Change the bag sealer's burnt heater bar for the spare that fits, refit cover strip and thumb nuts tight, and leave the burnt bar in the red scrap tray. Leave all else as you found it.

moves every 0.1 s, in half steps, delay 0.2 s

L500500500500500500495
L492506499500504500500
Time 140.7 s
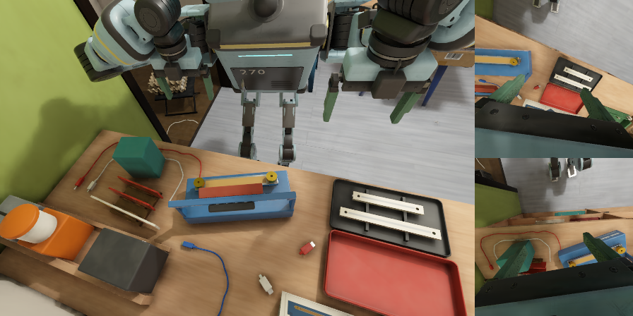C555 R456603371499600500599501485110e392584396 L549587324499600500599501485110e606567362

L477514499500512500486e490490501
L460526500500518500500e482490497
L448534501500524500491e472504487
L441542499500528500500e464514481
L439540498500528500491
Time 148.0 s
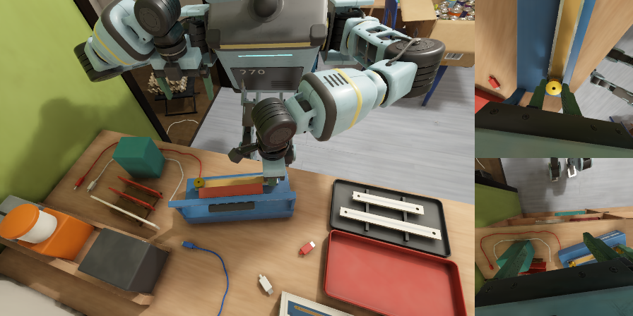C555 R456603371499600500599501485110e392584396 L508637323501600500498500600029e579581351

L501502502500486500500
L500502500500468500500
L500502500500452500500
L501502502500440500500
L501502502500434500500e501486504
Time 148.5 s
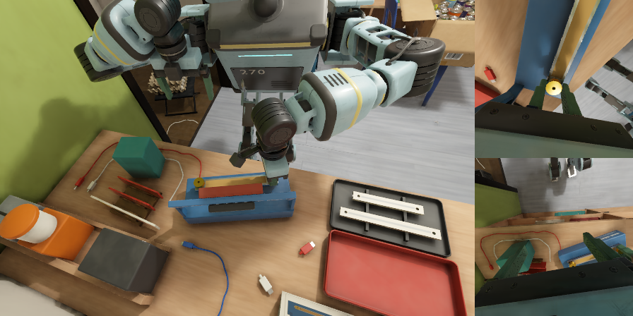C555 R456603371499600500599501485110e392584396 L507637323501600500475500597029e579581351

L501502502500432500500
L501502502500432500500
L501502502500432500500
L500502503500432500500
L500502503500432500500
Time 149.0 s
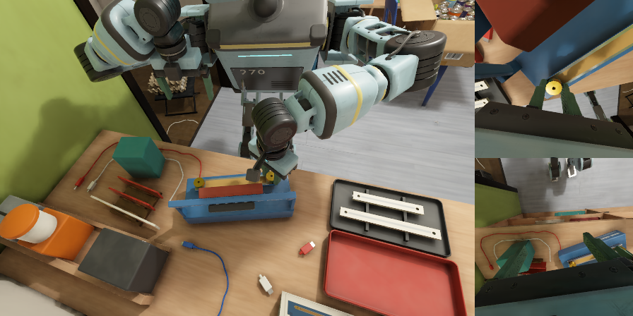C555 R456603371499600500599501485110e392584396 L507637322500600500418500557029e579578352

L501502502500432500500
L501502502500432500500e495486504
L501502502500432500500
L501500502500432500500
L500500503500432500500
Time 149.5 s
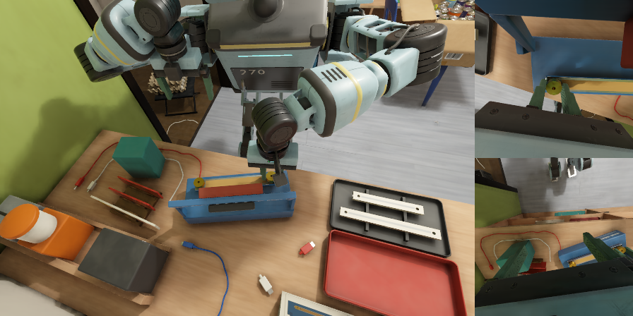C555 R456603371499600500599501485110e392584396 L507637322500600500400500502029e578574353

L500500503500432500500
L501500502500432500500
L501500502500432500500e495482507
L501500502500432500500
L500500500501430502500
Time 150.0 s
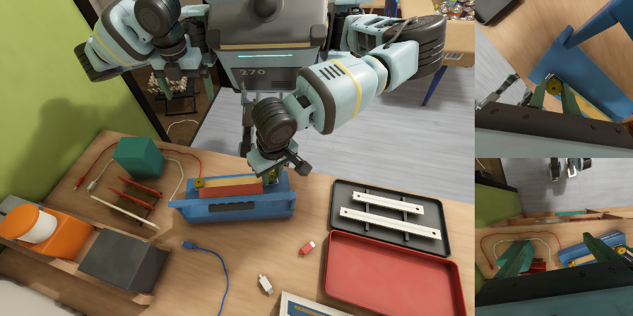C555 R456603371499600500599501485110e392584396 L507637322500600500419500441029e577571354

L500500500501432502500
L500500500500432500500
L501498502500432500500
L500498503500434500500
L501498502500446500500
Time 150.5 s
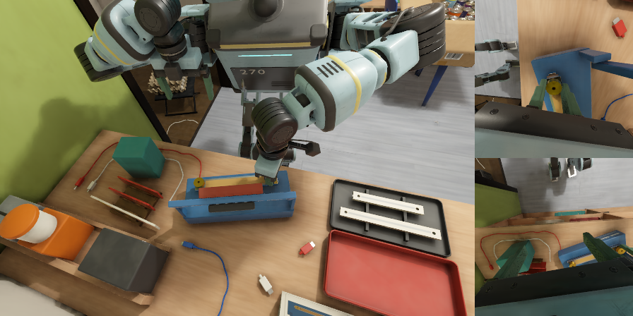C555 R456603371499600500599501485110e392584396 L508637322499600500472500404029e576568356

L500498500500462500500
L500498500500480500500
hold
hold
L500498500500500500514
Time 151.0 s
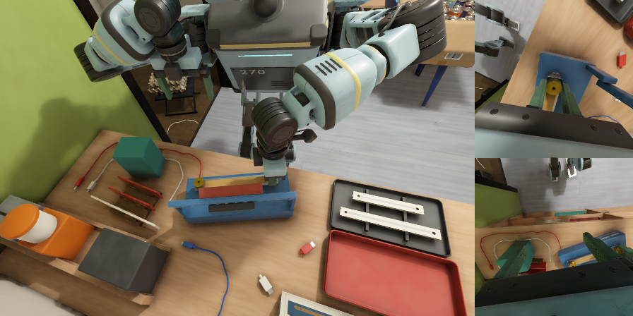C555 R456603371499600500599501485110e392584396 L508637322499600500502500400029e575566357

L500498500500500500511
hold
hold
L500500500500504500500
L501500502500522500500
